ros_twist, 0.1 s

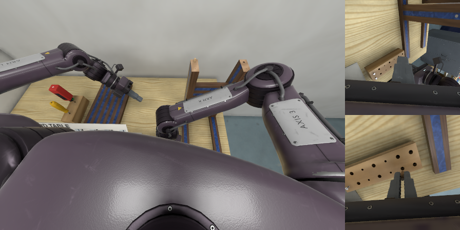R 238 68 98, 0 0 -100, 1 -100 0, 6. L 380 256 246, -1 -71 -71, 0 -71 71, 0. Base. Camera 114 19 728, 42 11 -90, 25 -97 0

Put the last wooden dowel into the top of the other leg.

right_twist: {linear: {x: 0.071, y: -0.052, z: 0.239}, angular: {x: 0.00, y: 0.00, z: 0.00}}
right_gripper: {position: 0.000}
left_twist: {linear: {x: 0.000, y: 0.000, z: 0.000}, angular: {x: 0.00, y: 0.00, z: 0.00}}
left_gripper: {position: 0.000}
cmd_vel: {linear: {x: 0.000, y: 0.000}, angular: {z: 0.00}}
